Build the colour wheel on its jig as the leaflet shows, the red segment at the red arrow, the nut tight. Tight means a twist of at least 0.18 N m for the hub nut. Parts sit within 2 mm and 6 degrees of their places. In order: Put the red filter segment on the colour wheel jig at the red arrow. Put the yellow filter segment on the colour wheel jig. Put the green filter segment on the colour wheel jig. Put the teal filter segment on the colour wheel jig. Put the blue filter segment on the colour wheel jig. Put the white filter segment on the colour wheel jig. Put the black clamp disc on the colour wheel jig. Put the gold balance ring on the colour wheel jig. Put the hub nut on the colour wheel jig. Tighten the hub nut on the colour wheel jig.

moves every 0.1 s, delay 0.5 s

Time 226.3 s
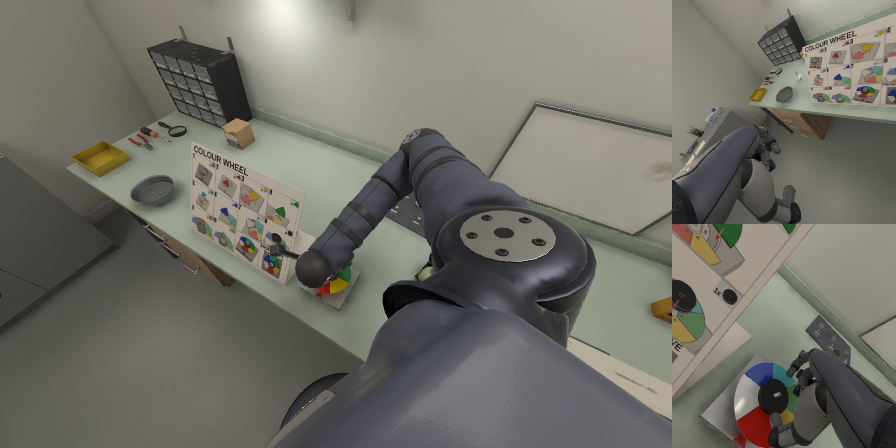C552 R496658332500600500540500592036t515512614i515583614m507543570r490541561l479540555e543578353 L379593274500600500537500407031t516485607i516421608m506456574r490460566l479461559e377567175 E455552

R501500499r500499501
Rr500499501l501499501
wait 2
R501489501
R504477503
R516469510e526476503
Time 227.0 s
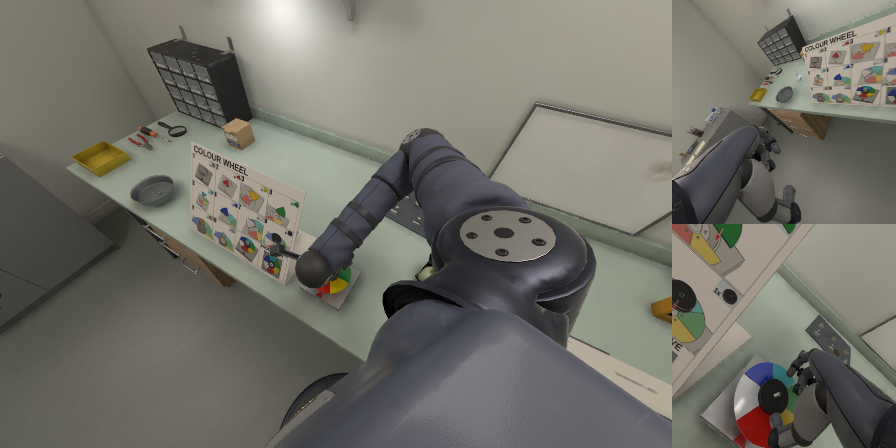C552 R496658332500600500540500592037t515511613i515583614m507544574r490541565l478540559e543578353 L379593274500600500537500407031t516485607i516421608m506456574r490460566l479461559e377567175 E455552

R530468517e544471498
R540475523e561470491
R546485527t500503496i501496494e568473481
R548491528t501505494i502495493
R548494527
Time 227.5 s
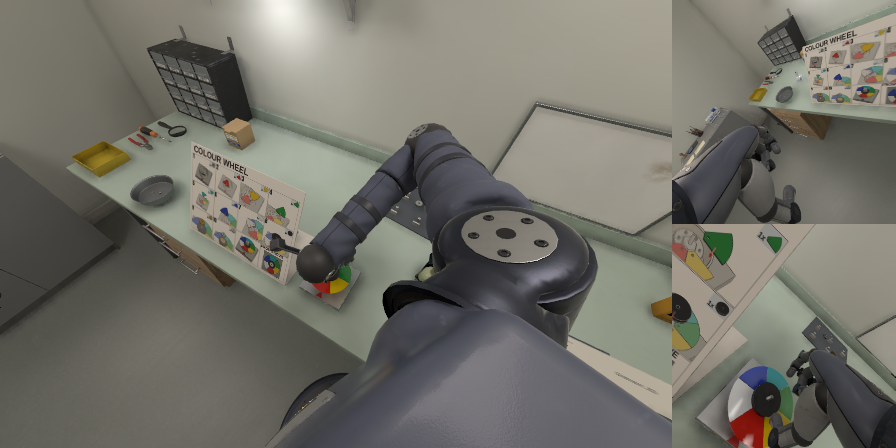C552 R498651333500600500540500592037t515511613i515583614m507544574r490540566l479539560e545575354 L379593274500600500537500407031t516485607i516421608m506456574r490460566l479461559e377567175 E455552

R547496527t501503497i501496498
R546497528t500504499i500496500
R547498528t500503499i500497499
R548499529t501509498i501492497m500500498r500501498l500501498
R549498529t500502499i500498499m499500500r500501500l500500499e530490458
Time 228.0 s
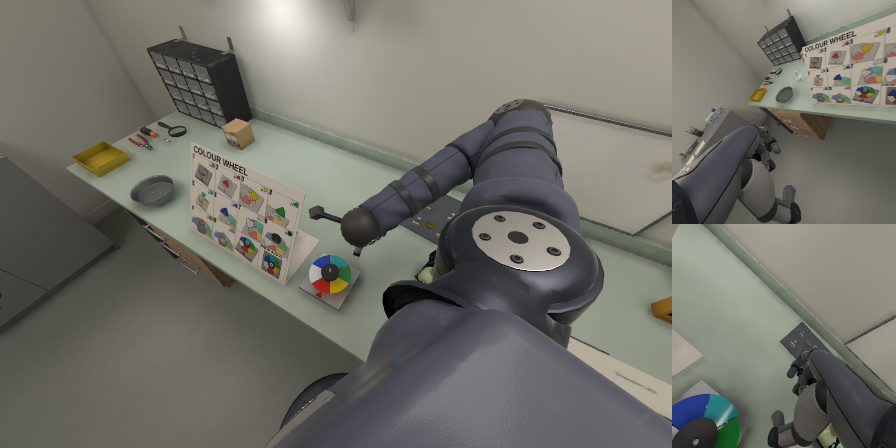C552 R520641346500600500540501592031t516515608i516578608m507544574r490540566l479539560e576561346 L379593274500600500537500407031t516485607i516421608m506456574r490460566l479461559e377567175 E455552

R549499529t501506499i501493499m500500498r500500498l500501498e524492462
R547502529t500497501i499503502m500500501r500500501l500500501e517494470
R547507529m500500501
R545514527
R543521525
